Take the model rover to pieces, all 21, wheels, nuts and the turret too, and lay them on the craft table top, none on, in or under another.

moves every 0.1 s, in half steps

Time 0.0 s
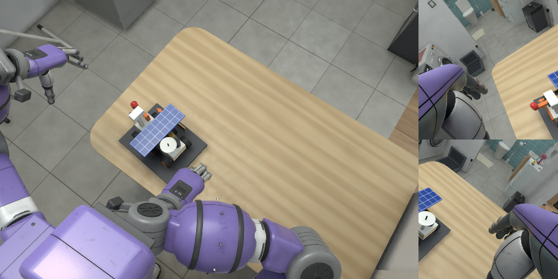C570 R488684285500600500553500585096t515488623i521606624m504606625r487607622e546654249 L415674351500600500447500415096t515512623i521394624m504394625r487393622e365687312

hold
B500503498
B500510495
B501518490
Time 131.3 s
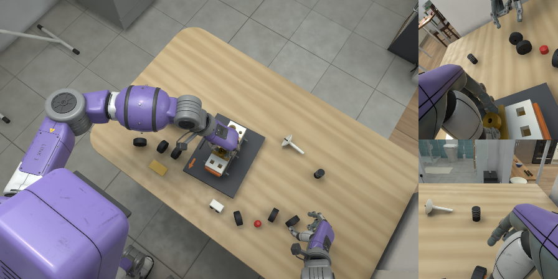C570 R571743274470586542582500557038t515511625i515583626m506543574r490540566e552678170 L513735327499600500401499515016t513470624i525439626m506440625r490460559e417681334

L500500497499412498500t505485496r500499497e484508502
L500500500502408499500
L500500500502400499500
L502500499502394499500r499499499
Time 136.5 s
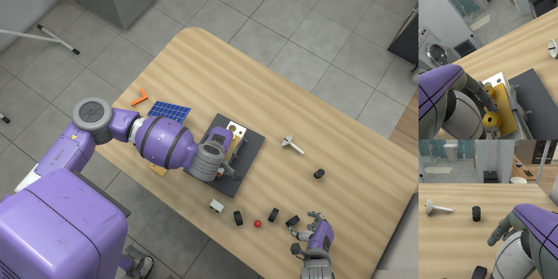C570 R571743274471586542582500557038t515511625i515583626m506543574r490540566e552678170 L513734326500600500467500406016t514469624i524437625m506438624r490457556e433682328

hold
hold
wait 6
Ri500501500m500500501
Rt500495500i502506500m499501510
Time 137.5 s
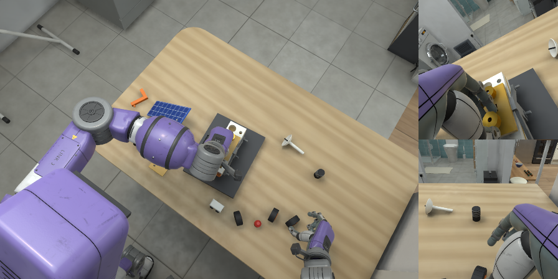C570 R571743274471586542582500557038t515510625i515584626m506543575r490540566e552678170 L513733326500600500467500406016t514469624i524437625m506438624r490457556e433682328

Rt500487500i504514500m498512532
Rt500481499i506519499m499541547
Rt500482498i506513499m500554538
Ri505509498m502549518
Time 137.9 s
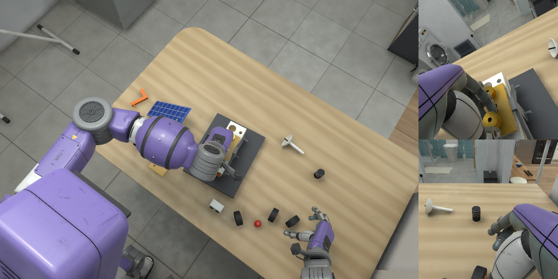C570 R571743274471586542582500557090t515490624i522603625m505588625r490540566e552678170 L513733326500600500467500406016t514469624i524437625m506438624r490457556e433682328

Rm502527503
Rm501511500
Rm500504499
R496498505499500498500t500505501i500490501m500495499 L498488501
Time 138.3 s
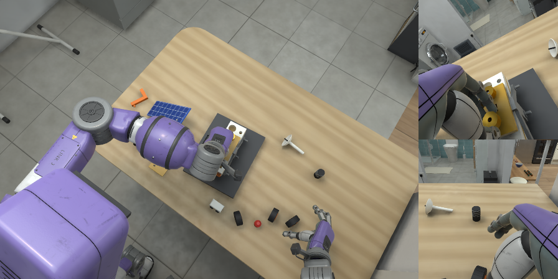C570 R571743274471586542582500557096t515488623i524606624m506606625r490540566e552678170 L513733326500600500467500406016t514469624i524437625m506438624r490457556e433682328

R490496514498500497500t500510502i500485502m500489500 L497468502500504500500
R482494523495498496500t500513501i500485501m500488500 L479454505500512500500
R474490533494496495500t500513500i500487500m500488500e512502531 L446454514500520500500
R468486542493496493500t500511500i500489500m500488500 L417464522500528500500
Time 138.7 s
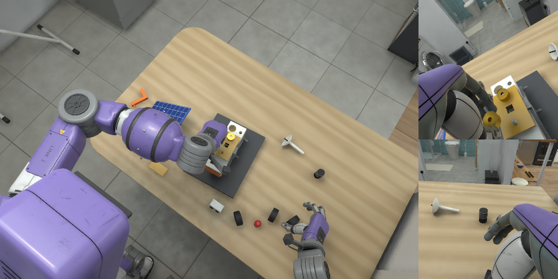C570 R568742279472588539581500558074t515501625i524588625m506592625r490540566e553679173 L508725328500600500459500409016t515469624i524436625m506438624r490457556e426678331

R461482549493496493500t500511500i500489500m500488500 L400480529500530500500e373482528
R456482553490496493500t500513500i500488500m500488500 L393494529500532500500e361488518
R459480556489496491500t500511500i500493500m500488500 L395498528498532501500e359492504
R458482554490496493500t500510500i500495500m500495500 L396500527498530501500t501489497i499506499e361496490
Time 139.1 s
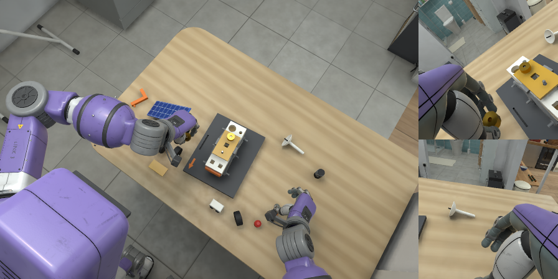C570 R558737291477592531579499561042t515517625i524574626m506575625r490540566e557680185 L483722334500600501437501422016t515469624i524436625m506438624r490457556e397676335

R458484554491496491500t500502500i500497500m500495500 L396500529498530501500e363496476
R458484554491496491500t500503500m500497500 L393502529498532501500e361494463
R458484554490496493500t500501500m500499500 L396502529500532500500t501488497i499508498m500505498e371488452
R458486554489494491500t501507499i500496499m500497499r500500499 L396504529500532500500
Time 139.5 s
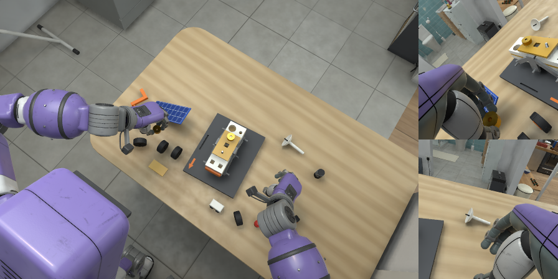C570 R549734302482596523577499563036t515520625i524571625m506573625r490540566e558682200 L460723341500600501421501439016t514469624i524436625m506438624r490457556e368674328

R458486554489494491500t500501500i500499500m500499500r499500500 L398508528498530501500
R456484556491496491500t500501500i500501500r500500501 L398518528498530501500
R454484557491496491500r500500501 L398528528500532500500
R456486556490496490500i500501500e483490583 L405542525500532500500
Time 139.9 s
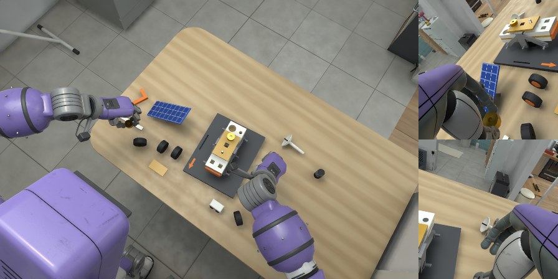C570 R541731313487598517575499566034t515522624i524571625m506571625r490540566e557682217 L441726346500600500410500456016t514469624i524437625m506438624r490457556e348673314

R456488553490496493500e479484581 L422562521500532500500
R458488554490496493500 L439584518501532502500
R459490553490496493500 L464598511500532503500
R456486556491494491500 L477598506498530501500
